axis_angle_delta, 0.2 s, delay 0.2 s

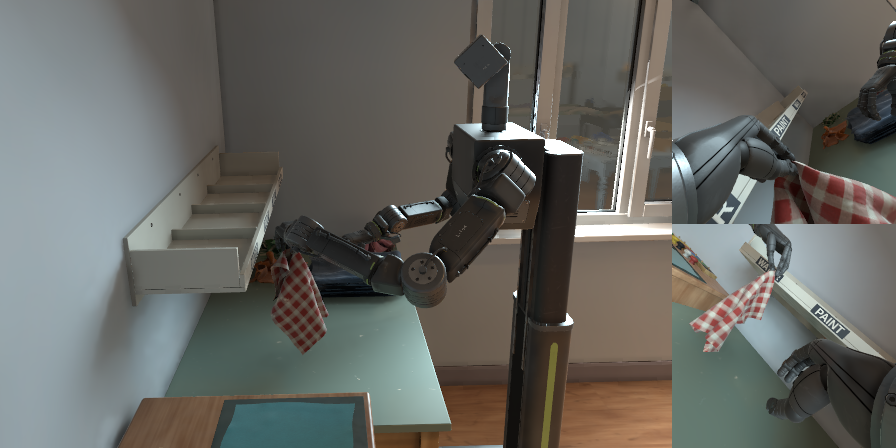R 437 -165 202, 44 17 -88, 82 32 47, 30, tips 12 18 104, 18 61 105, 3 61 105, -10 61 102, -23 63 92. L 574 52 335, 18 -52 -83, -27 79 -55, 0, tips 12 -32 106, 17 -45 106, 3 -42 106, -11 -39 102, -23 -40 92. Base. Camera 453 1501 867, 0 -95 -31, -100 0 -2

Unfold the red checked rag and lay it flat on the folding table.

right position: 0.0 0.0 0.0; rotation: 0.94 0.25 0.24 0.1; gripper: 3.0; thumb: 0.0 0.0 0.0; index: 0.0 0.0 0.0; middle: 0.0 0.0 0.0
left position: 0.5 -1.8 -2.7; rotation: 0.15 0.04 -0.99 13.5; thumb: 0.1 -1.9 -0.7; index: 0.0 1.0 -0.3; middle: 0.1 0.6 -0.3; ring: 0.0 0.0 0.0; little: 0.0 0.0 0.0
base: 0.0 0.0 0.0
